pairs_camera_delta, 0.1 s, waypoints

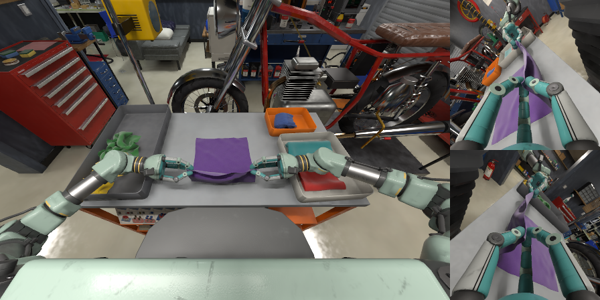R 111 72 565, -97 15 19, -5 -90 43, 1, tips 0 -8 148, 7 6 148, -5 6 148. L -135 75 561, 97 13 20, -3 90 -43, 0, tips 0 9 148, 7 -5 148, -5 -5 148. Base. Head 0 52. Camera 1487, 0 -61 -79

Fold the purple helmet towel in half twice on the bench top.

R: position x=-1 y=-19 z=+9 rotation rx=-6.2 ry=+1.2 rz=+4.2 grip=+12 thumb thumb_x=+0 thumb_y=+19 thumb_z=-11 index index_x=-20 index_y=-13 index_z=-15 middle middle_x=+20 middle_y=-15 middle_z=-15 | L: position x=-1 y=-18 z=+10 rotation rx=-6.1 ry=-1.1 rz=-4.3 grip=+11 thumb thumb_x=+0 thumb_y=-18 thumb_z=-10 index index_x=-22 index_y=+13 index_z=-15 middle middle_x=+19 middle_y=+14 middle_z=-14 | base forward=+0 left=+1 turn_left=+0.0 | head pan=-0.1 tilt=+0.0
